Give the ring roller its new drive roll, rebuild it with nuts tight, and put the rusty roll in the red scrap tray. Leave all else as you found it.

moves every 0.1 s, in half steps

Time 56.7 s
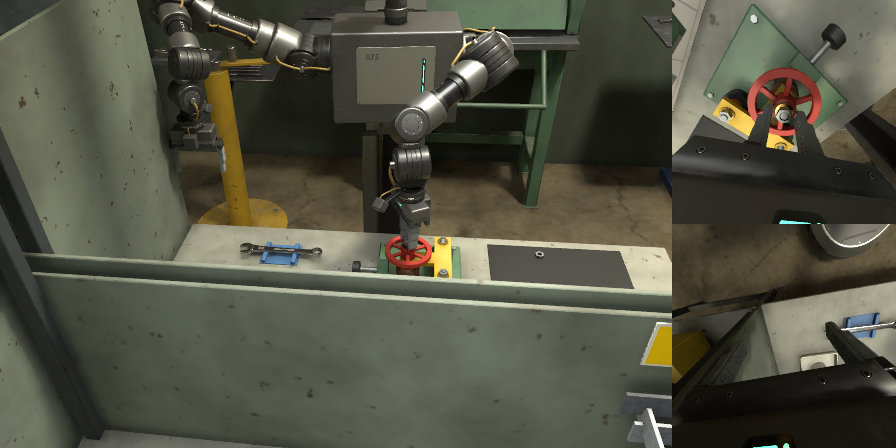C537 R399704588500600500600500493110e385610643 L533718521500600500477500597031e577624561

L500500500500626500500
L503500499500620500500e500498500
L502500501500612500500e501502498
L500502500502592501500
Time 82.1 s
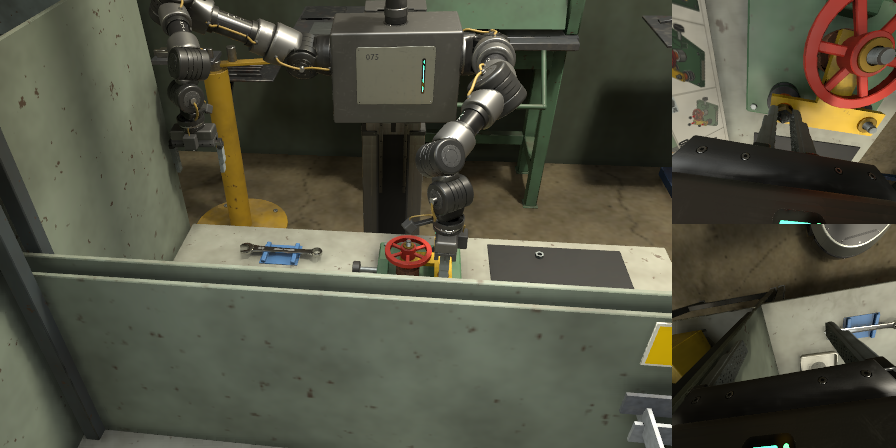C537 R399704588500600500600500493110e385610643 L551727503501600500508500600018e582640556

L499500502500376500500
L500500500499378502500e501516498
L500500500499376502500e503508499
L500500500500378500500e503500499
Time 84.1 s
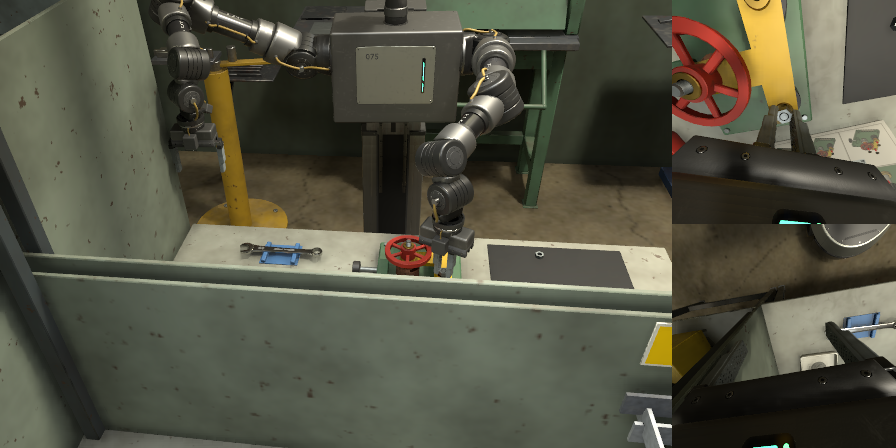C537 R399704588500600500600500493110e385609643 L551727503500600500590500457018e582643555

L502502501500386500514
L501502503500426500513
hold
L501502503500496500500
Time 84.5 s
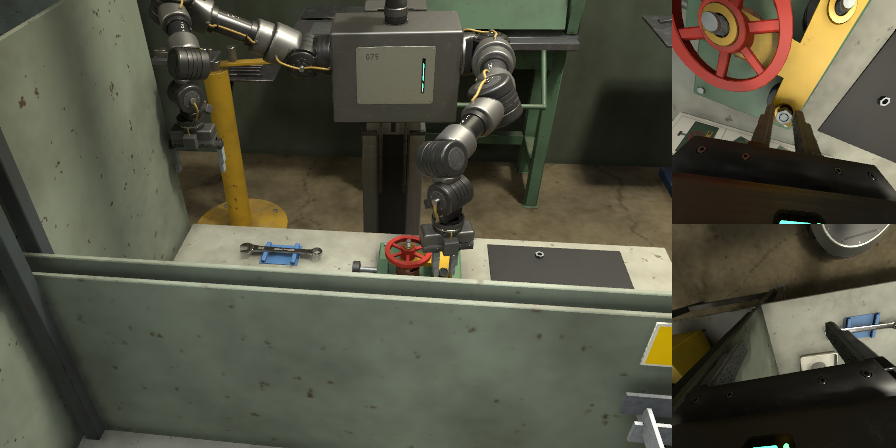C537 R399704588500600500600500493110e385610643 L551727503500600500600500509031e582645555

L500498500500502500500
L500498500500518500500e499488502
L498498499500540500500
L500498500500576500500
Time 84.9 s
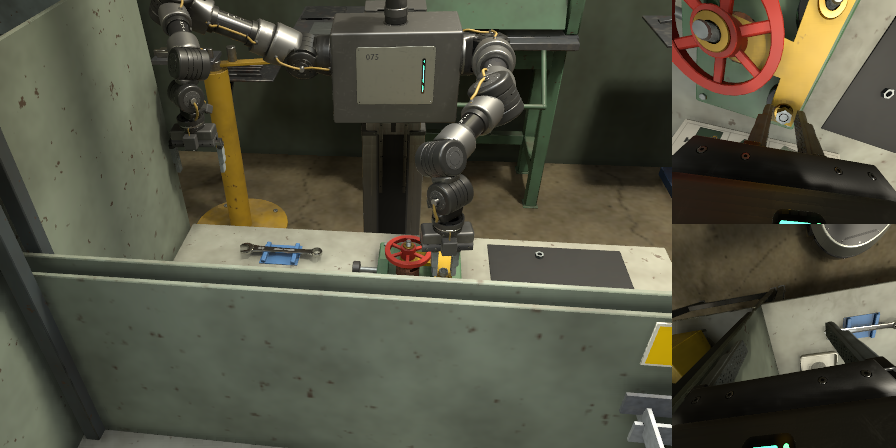C537 R399704588500600500600500493110e385610643 L551727503500600500600500496031e582643555

L500498500500606500500
L502500501500622500500
L501500503500624500500
L500500500500624500500e499488502
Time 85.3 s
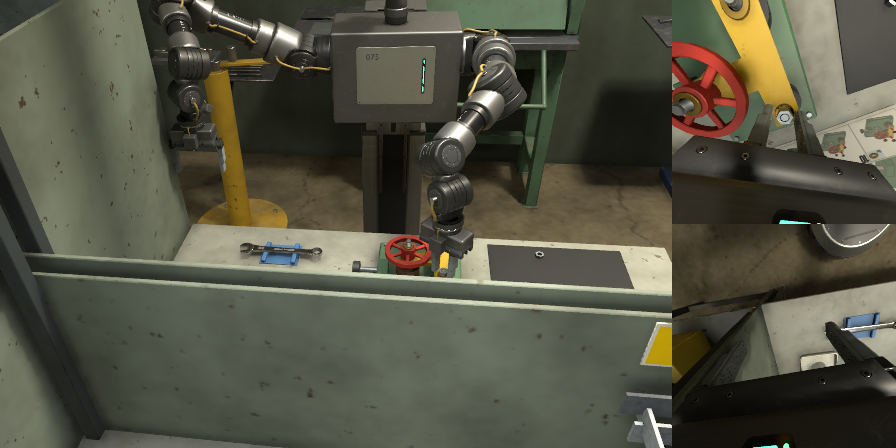C537 R399704588500600500600500493110e385610643 L551727504500600500566500425031e583639556

L502500501500624500500e500498500
L500500500500626500500e496502500
L501498498500626500500e500500500
L500498500500626500500e500500500
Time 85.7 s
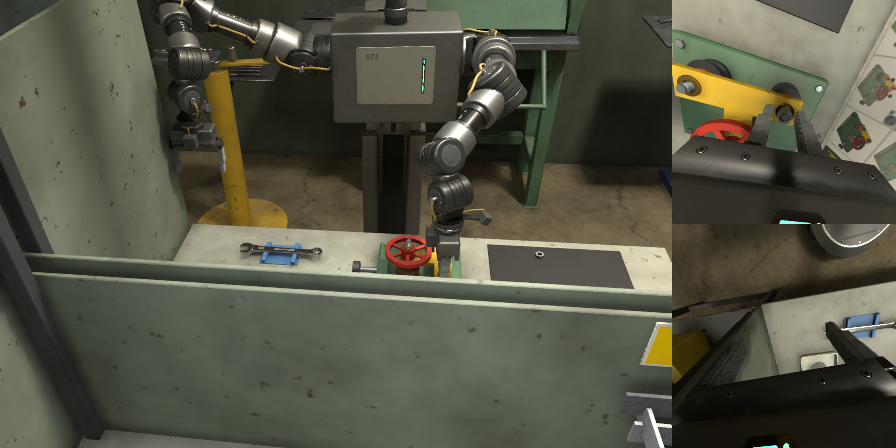C537 R399704588500600500600500493110e385610643 L551727503500600500483500401031e582639556

L502500501500624500500e500500500
L502502501500626500500e500500500
L500500500500626500500e500500500
L500498500500626500500e500500500
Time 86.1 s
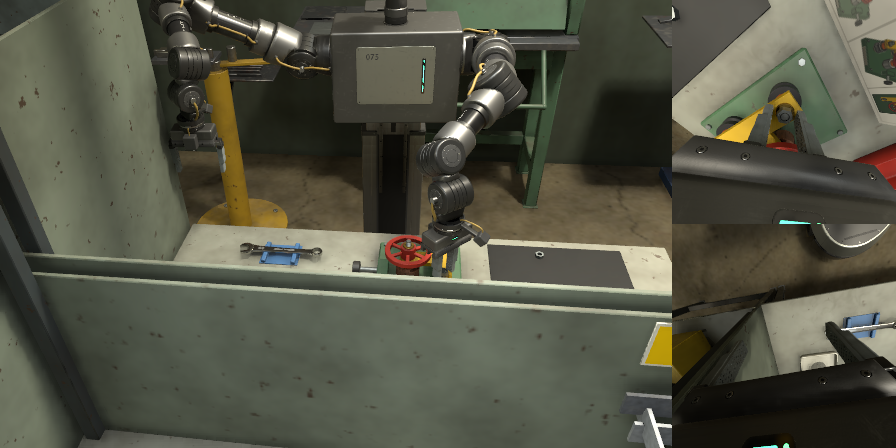C537 R399704588500600500600500493110e385610643 L551727504500600500413500451031e582639556

L501498498500626500500e500500500
L501500498500626500500e500500500
L502500501500624500500e500500500
L501500503500626500500e500500500
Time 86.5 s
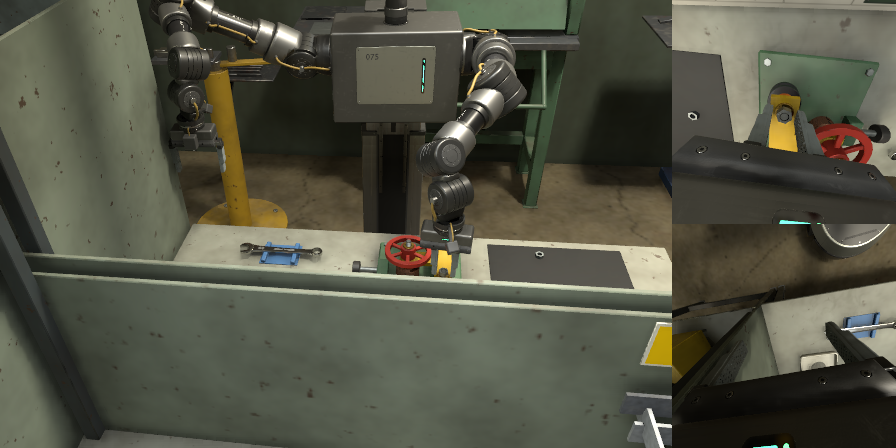C537 R399704588500600500600500493110e385610643 L551727503500600500407500537031e582639556

L502500501500626500500e504498500
L500500500500626500500e500500500
L500500500500624500500e500500500
L500500500500620500500e500500500
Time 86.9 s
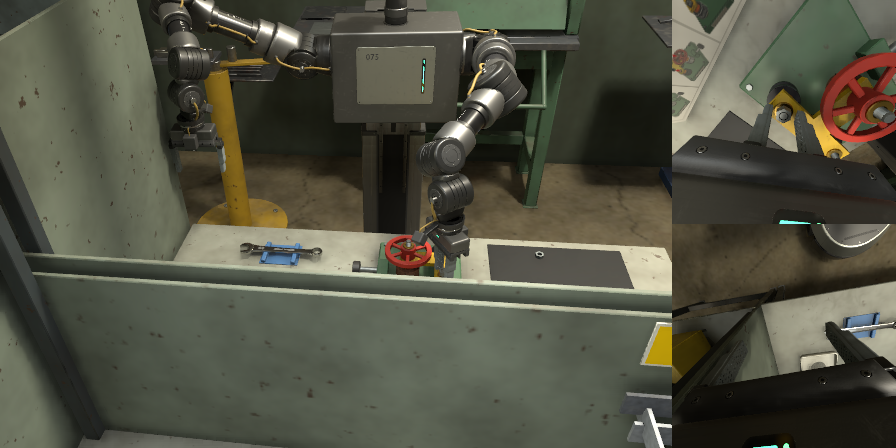C537 R399704588500600500600500493110e385610643 L551727504500600500470500595031e582639556

L503500499500614500500e500500500
L503500499500592500500
L500500500500568500469
L499500502500538500500
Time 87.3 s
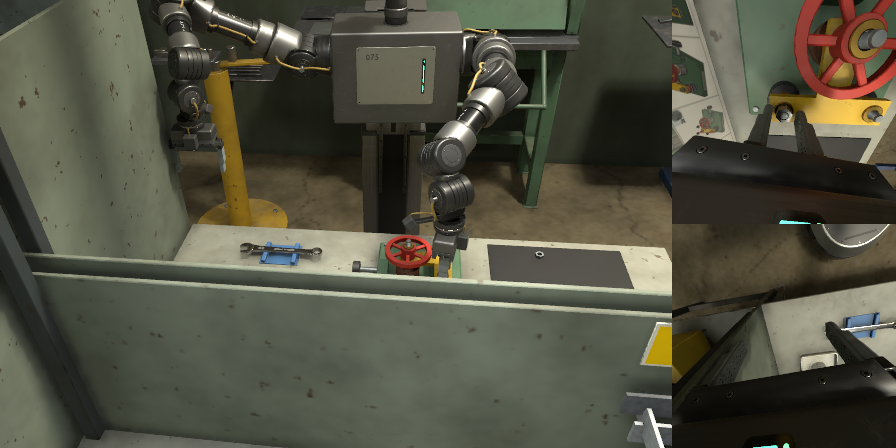C537 R399704588500600500600500493110e385610643 L552727503500600500536500593031e583637556

L499500502500514500500
hold
L502500501
hold
hold
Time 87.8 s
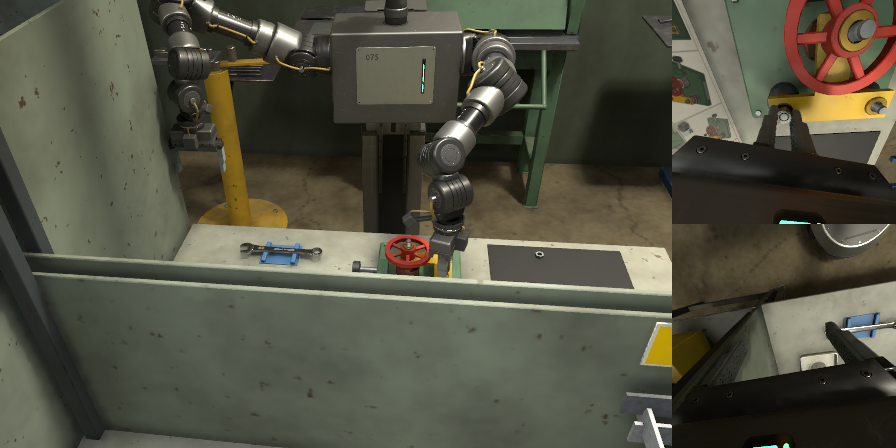C537 R399704588500600500600500493110e385610643 L551727503500600499542500591018e582637556

hold
L502500501500452500500
L502500501500404500500
L502500501500378500500
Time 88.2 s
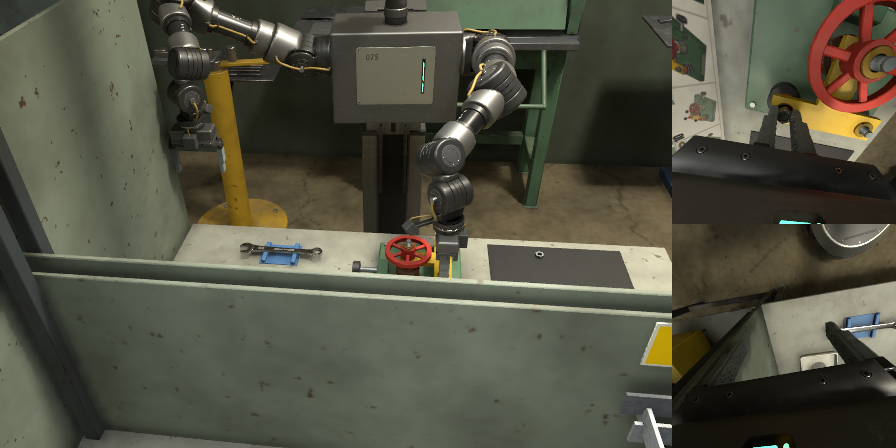C537 R399704588500600500600500493110e385610643 L551727503500600500501500600018e582639556

L500500500500376500500
L502498501500376500500
L502498501500378500500e501510498
L502498501500378500500e503498499
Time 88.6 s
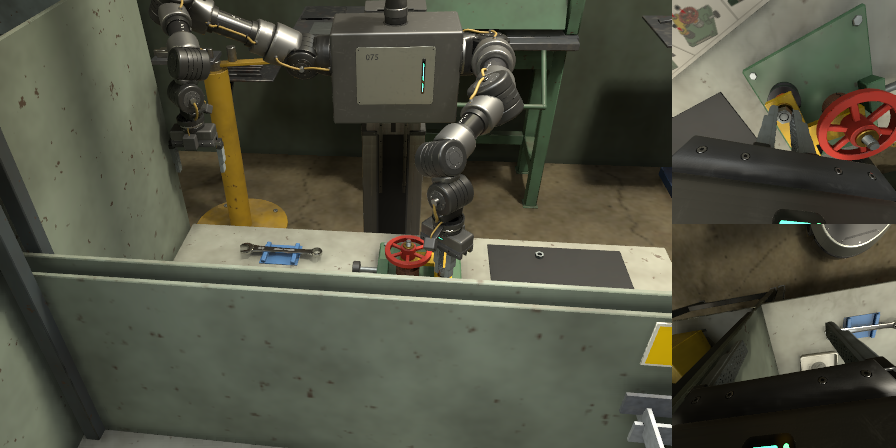C537 R399704588500600500600500493110e385610643 L551727503500600500424500565018e582643555

L502496501500378500500e503498499
L500496500500378500500e500498500
L500496500498378499500e500498500
L500498500498378499500e503498499
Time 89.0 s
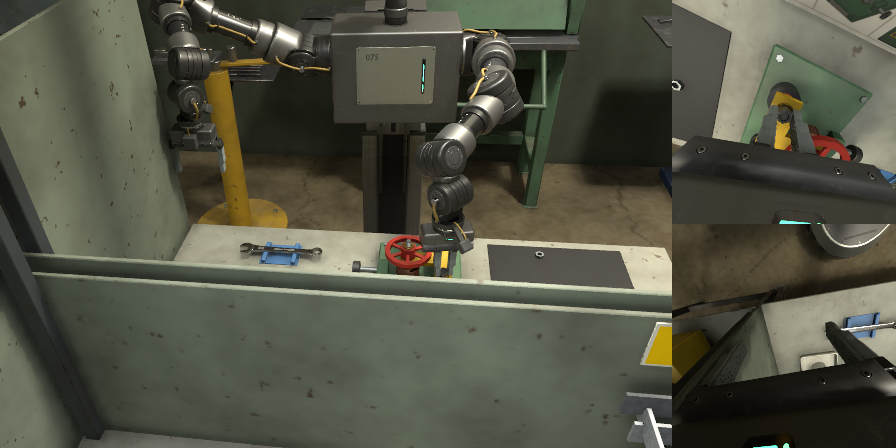C537 R399704588500600500600500493110e385610643 L551727503500600500401500483018e582643555

L500498500500378500500e500496500
L502498501500378500500e502494501
L501500503500378500500
L501498503500378500500e504496500
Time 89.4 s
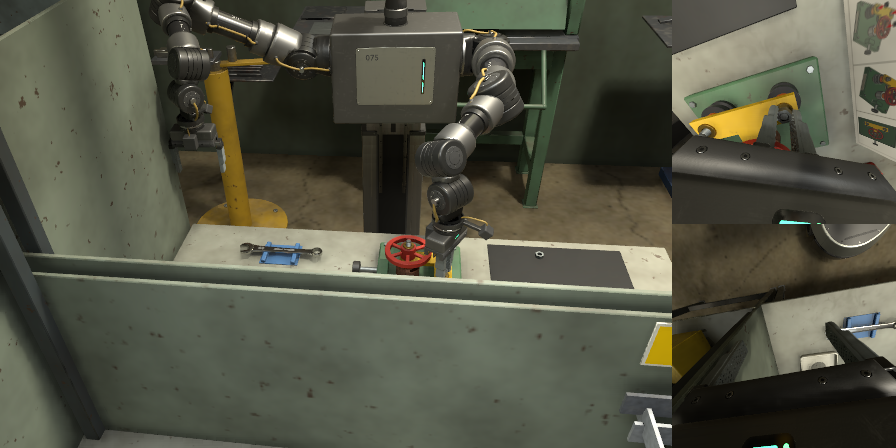C537 R399704588500600500600500493110e386610643 L551727503500600500449500414018e582643555

L501498503500378500500e504492500
L501498503500378500500e500498500
L501498503500376500500e500500500
L501498503500378500500e500500500
